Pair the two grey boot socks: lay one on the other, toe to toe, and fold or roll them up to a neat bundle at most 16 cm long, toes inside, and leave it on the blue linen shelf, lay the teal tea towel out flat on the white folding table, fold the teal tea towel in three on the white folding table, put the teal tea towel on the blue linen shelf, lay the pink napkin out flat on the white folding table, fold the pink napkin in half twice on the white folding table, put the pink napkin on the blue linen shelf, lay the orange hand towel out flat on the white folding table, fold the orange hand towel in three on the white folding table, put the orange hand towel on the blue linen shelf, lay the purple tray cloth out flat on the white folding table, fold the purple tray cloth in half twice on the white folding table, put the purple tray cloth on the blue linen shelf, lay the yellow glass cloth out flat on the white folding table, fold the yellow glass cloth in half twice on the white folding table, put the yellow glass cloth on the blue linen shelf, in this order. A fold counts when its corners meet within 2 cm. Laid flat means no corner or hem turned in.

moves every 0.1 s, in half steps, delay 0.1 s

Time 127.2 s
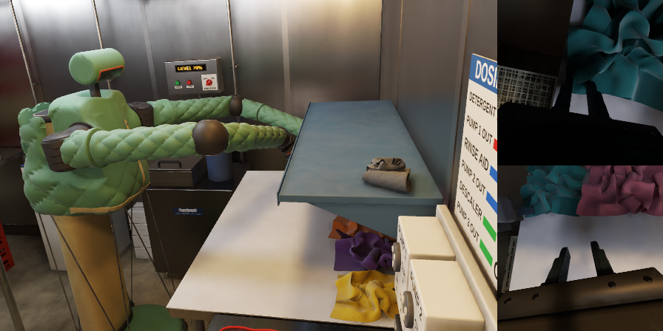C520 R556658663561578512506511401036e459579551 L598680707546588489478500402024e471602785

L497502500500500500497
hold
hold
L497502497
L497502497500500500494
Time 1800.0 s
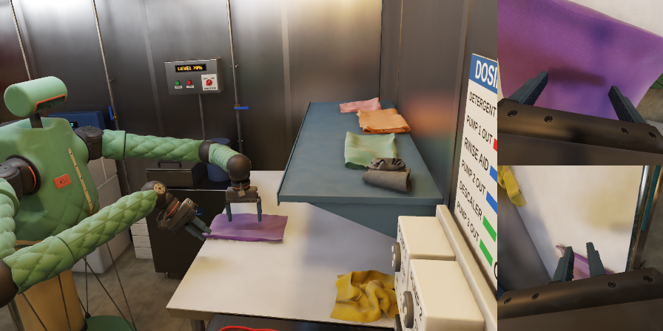C520 R452662545571571493430571506022e336628450 L482674591503600499402503518103e440640710

R491500542 L474470543494506476500
R489498541500498500506 L472468545494506474495e486488559
R489500541 L467472545492508472500
R489500538500498500506 L464478543492508472495
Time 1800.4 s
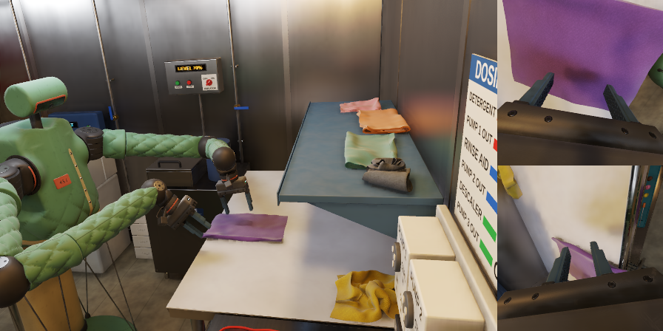C520 R451663554571570494430572505034e341629453 L477668599521598495405521522085e438638723

R490502539 L465488538494508474500
R493500536498498499505 L468490531494508476495
R493500533 L468494525493506478500
R493500533500498500505 L465496523493506478495
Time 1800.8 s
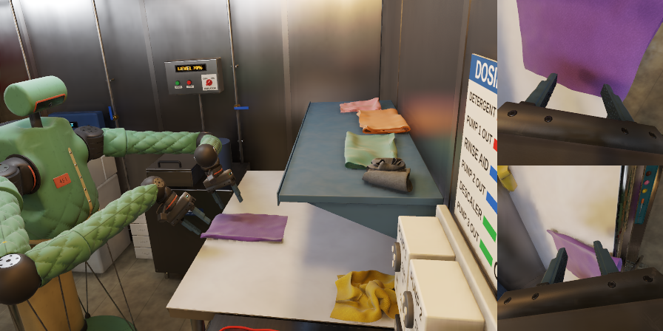C520 R449663561572570495431572504045e346630456 L470665607539591488412541526075e433637737

R493502533500496500500 L462498520494506479500
R491502535500496500505 L460500519494506479495
R490502533 L462502520493506478500
R490502531500498500503 L462502520491506479497
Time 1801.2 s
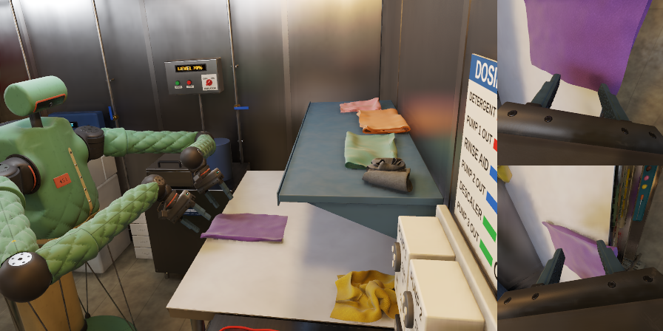C520 R448664569572570496431572503055e351631459 L462665612553583482422556527065e428639746

R492500528 L466502518493504484500
R495498525500498500500 L470502514496504486500
R497500516 L478500510496504489500
R498500509 L485500505497502492500
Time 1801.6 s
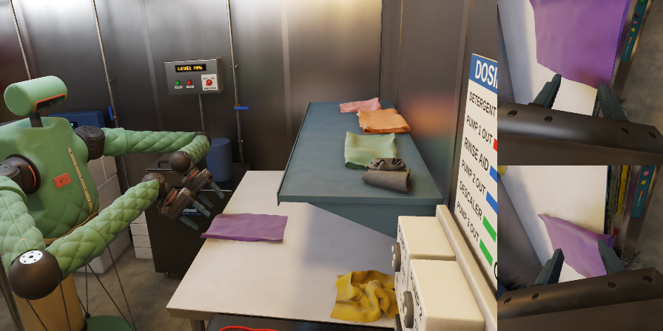C520 R446665575572570497430572502058e355633462 L455666616562574476431567527062e424641753

hold
R497496500501500498505 L496498499500500500503
hold
hold
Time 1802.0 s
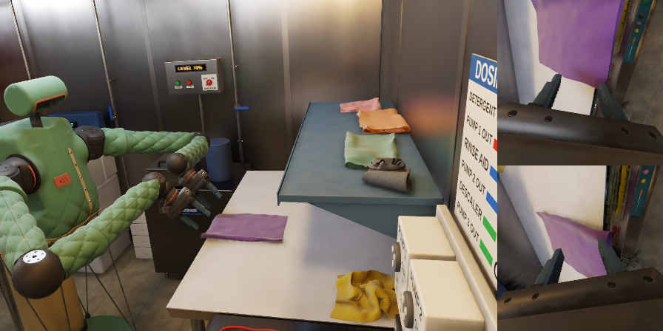C520 R446665576572569497431572502058e356633463 L453666617565572474433570526062e422642755

R498498499500500500497 L498496499500500500495
hold
hold
R497496500
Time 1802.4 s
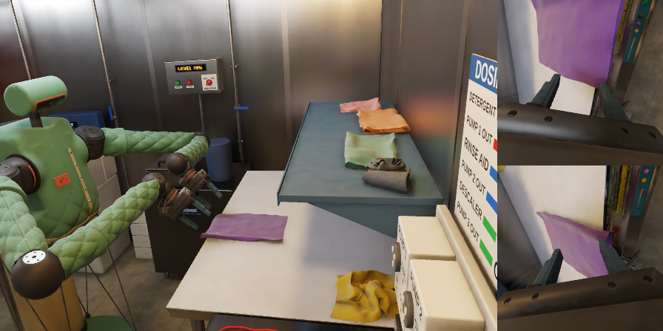C520 R446665576572569497431572502060e356633463 L454666617565572474433570526061e422642755

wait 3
R497498497 L497498497
R495498496 L495498496
hold
hold
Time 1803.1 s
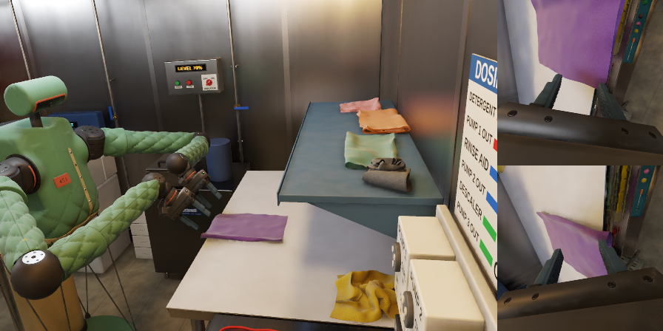C520 R446665576572569497431572502060e355633463 L453666616565572474433570526060e423642755

hold
R496498502 L495498503e500496500
R494500508 L492500506500500497500
R488504514500500503500 L488502508498500496500
R487508518 L484506510498500496500
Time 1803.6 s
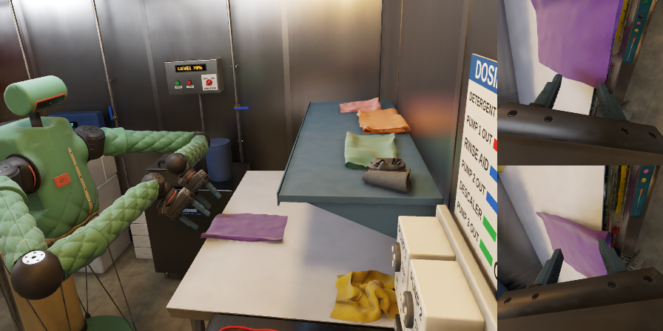C520 R446665576572569497431572502060e356633463 L453666617565571474434570526060e422642756

R486510522 L484506513498500496500
R485512521500502500500 L487508512498500496500
R489514517 L489510509500500497500
R492516512502500501507 L490512505500500497508
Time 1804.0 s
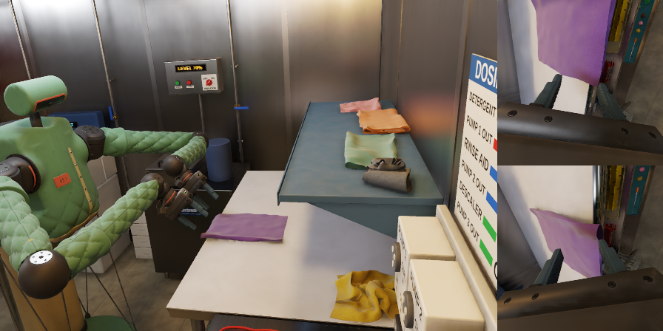C520 R443668581571570497430571502060e359635466 L450668619567569473436572525060e420643759

R495522506e505512507 L493518502
R497528500500500500522 L497524497500500500522
R500536497 L503532497
R502540494500500500508 L505536497501502498508
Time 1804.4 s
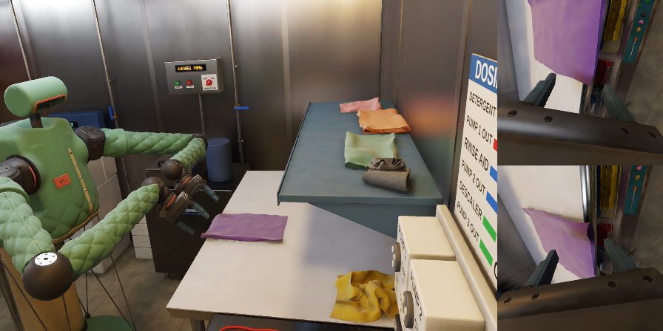C520 R442673582571571497429571503082e359638467 L449673620568568473436573525082e418646760

R504536495 L506536500e494512500
R507526495 L507526498500500500500
R512514495 L514514493498500499500
R519506493500500497500 L520508488
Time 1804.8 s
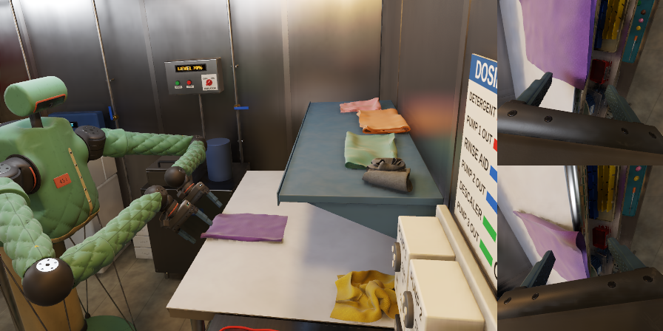C520 R444681582570571497429571503090e358642467 L451680620568568473437573526090e417648760

R528500489500500494500 L528504489498500496500
R530500489500500494500 L530502489497500495500
R525498490500500494500 L528498489498500493500
R518496491500500494494 L518494491500500494495
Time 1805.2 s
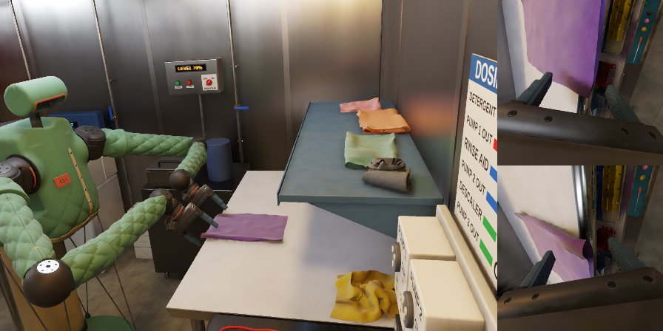C520 R450682580572569497431572502090e358643467 L457682618570566472439575525090e418650759

R507492495500500494500 L508490497498500496500
R498486499501500496482 L497486500498500496482
R493480499501500496500 L492482501498500496500
R496466499500500494486 L492470501498500496487
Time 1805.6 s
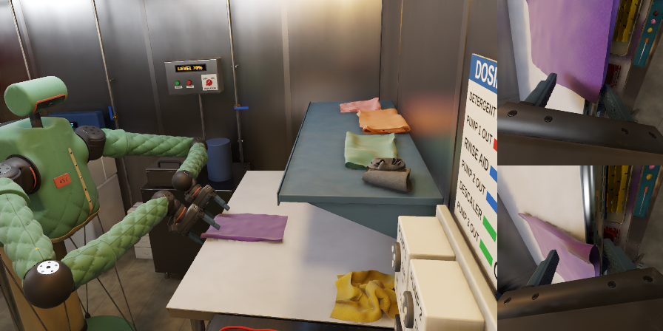C520 R452683579574567497433574502074e358644467 L459682617571564471441577524073e418650759

R494468500500500494500 L492474501498500496500
R497474500500500494490e503488500 L493480499500500497490
R493484499 L493486502
R491486498500500500490 L493486502500500500490
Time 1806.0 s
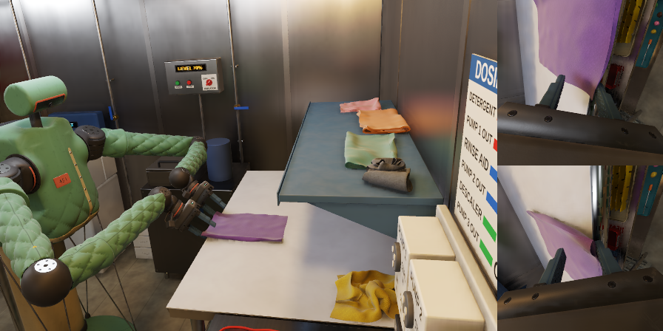C520 R451677579576565497435576503050e358641466 L458677618573561470443579523050e418649759

R490490499500500500500 L490490502
R491492498500500500493 L492494501500500500493
R493496499 L493496502
R494500498500500500494 L494498500500500500494
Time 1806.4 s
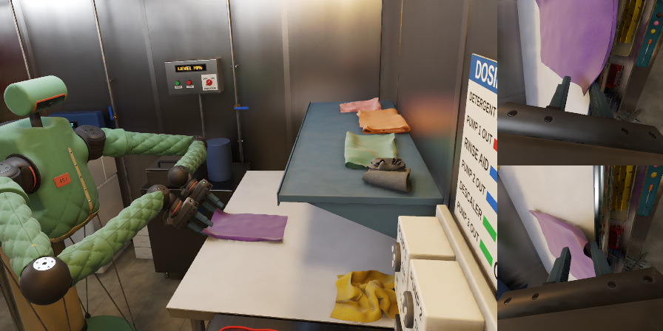C520 R450675579576565497435576503033e357640466 L457675618573562470443579523033e418648760

R494504498 L494502500
R494506498500500500493 L494506500500500500493
R496504499 L494506500
R496504499501500498489 L494506500501500498489
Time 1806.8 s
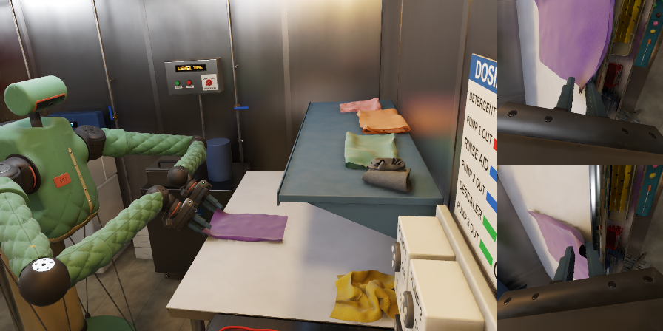C520 R449676579576565497435576502020e357641466 L456676619573562470443579523020e417649760

R493506499 L493504502
R490508499500500500495 L493504502500500500495
R489506501 L492504501
R489504501 L492504501
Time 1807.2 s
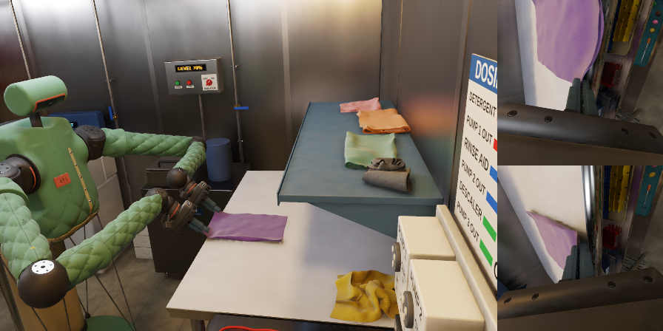C520 R448678579576565497435576503002e356642465 L455678619573562470443579523002e416650761

L494502500
hold
hold
hold
hold
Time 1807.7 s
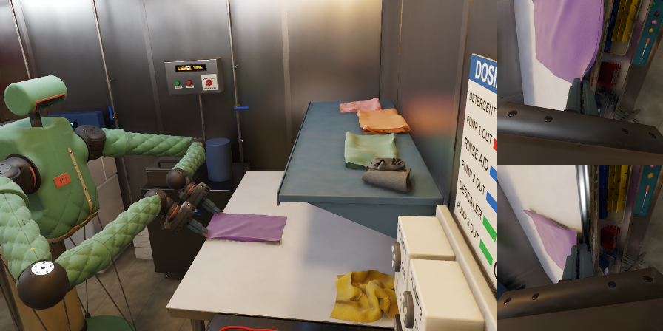C520 R447679579576565497435576503002e356642465 L455679619573562470443579523002e416650761

R497492500 L496492499502500501500
R496488499 L494484500502500504500e508488494
R494480500499500502500 L494476500503500505500
R494474500 L495470503503498508500
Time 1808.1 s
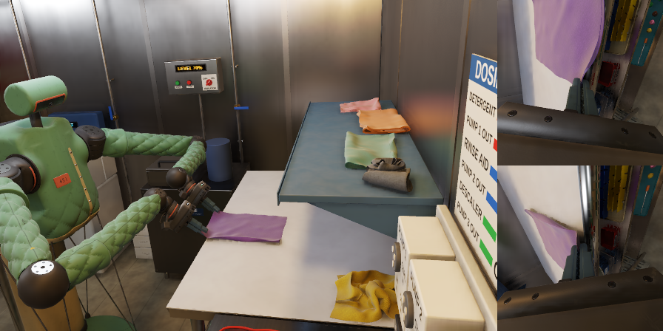C520 R446678579576565497435576503002e356642465 L454678620572563471441578524002e417649761

R493464502499502504500 L493466502503498508500
R490458502502502507500 L489460501503500508500
R487448502502500510500 L487454502505500510500
R486442501501500511500e513458500 L487446502505500510500
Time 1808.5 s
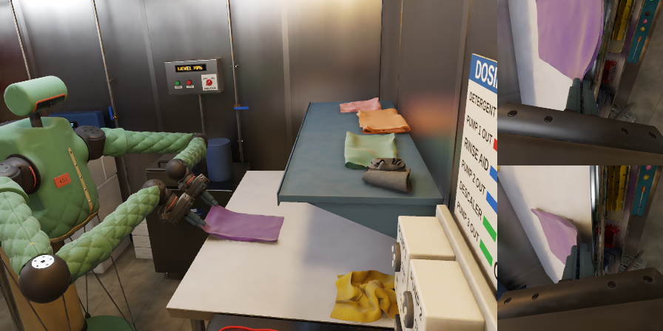C520 R445670580573568496432573503002e358638466 L453670620568568473436573525002e419645760

R487442500500500513500 L489446504504500511500e513468490
R492448501500500513500 L490448502504500511500
R494454500500500513500 L492452501504500511500
R496456502501500514500 L493454499505500512500
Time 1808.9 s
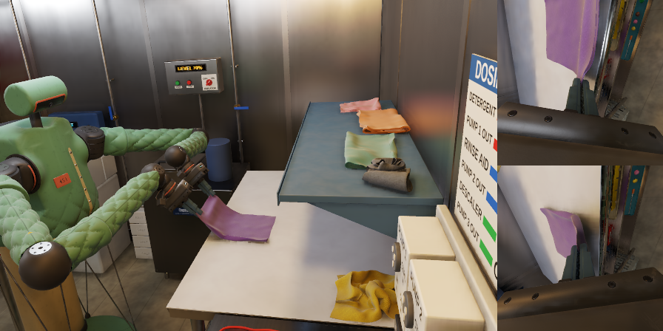C520 R443659580567574496426567503002e360629466 L451659621562574475431567527002e421638759

R496460502501500514500 L496456499505500512500
R494462500501500511500 L497460497505500512500
R494468498501500511500 L497464497507500511500
R498472496501500511500 L496472499505500510500
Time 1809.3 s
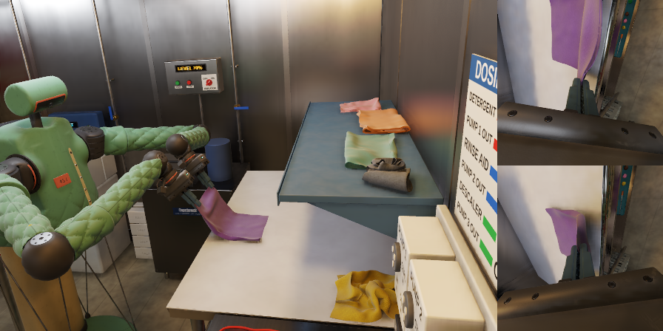C520 R443651580560580497420560503002e363623467 L451651621555580478425559529002e424632756

R505478494501500511500 L502480494504500511500
R508484494501500511500 L509484492504500511500
R511488493499500510500 L512488492505500510500
R511492493499500507500 L512490492503500505500
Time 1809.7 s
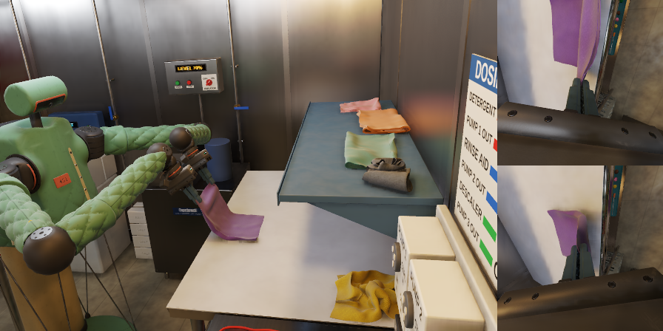C520 R444648579552585497415552504002e364620468 L452647620548585480421552531002e426630753

R505494497
R498496499502500501500
L497496500500500500500
hold
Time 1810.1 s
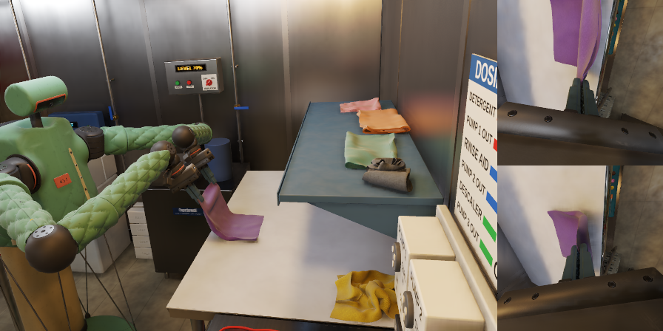C520 R446647579550587498413550504002e365619469 L454647619547586481420551532002e427629752

hold
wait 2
R504498495502500501500 L501498493499498502500
R510498488505500504500 L505500488498498506500
R518500482506500508500 L516502482496498507500
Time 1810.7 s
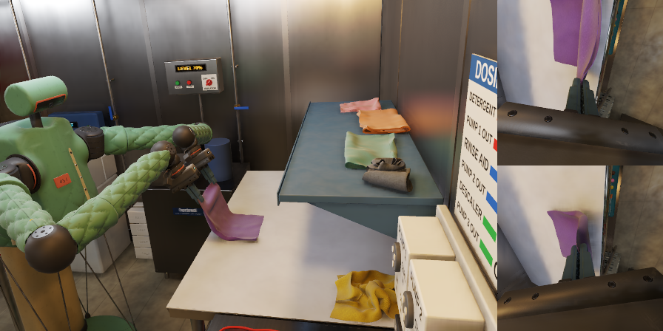C520 R446647579550587498413550504002e365619468 L454647619546587481419550531002e427629751

R525502477508498509500 L522504477495498509500
R531504476508498512500 L528504479495496512500e510506479
R532504478507498514500 L531502482495496512500
R533502486505498515500 L531502485497498513500
